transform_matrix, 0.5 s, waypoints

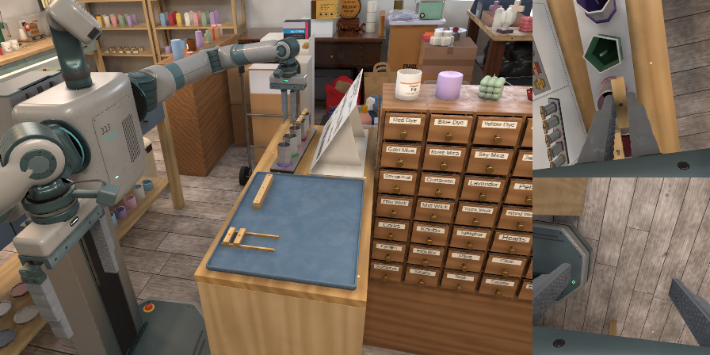R 306 -471 238, 0 0 -100, 0 -100 0, 128. L 498 547 141, 0 0 -100, -99 13 0, 15. Camera 703 -872 715, -18 85 -50, 98 18 -6
right matrix: 1.000 0.000 -0.002 0.306 0.000 -1.000 -0.001 -0.471 -0.002 0.001 -1.000 0.238; gripper: 0.128
left matrix: -0.133 -0.991 0.002 0.498 -0.991 0.133 -0.004 0.547 0.004 -0.002 -1.000 0.141; gripper: 0.015

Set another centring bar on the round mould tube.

right matrix: 1.000 0.001 -0.002 0.306 0.001 -1.000 -0.002 -0.470 -0.002 0.002 -1.000 0.239
left matrix: -0.134 -0.991 0.002 0.508 -0.991 0.134 -0.004 0.553 0.004 -0.002 -1.000 0.141; gripper: 0.000
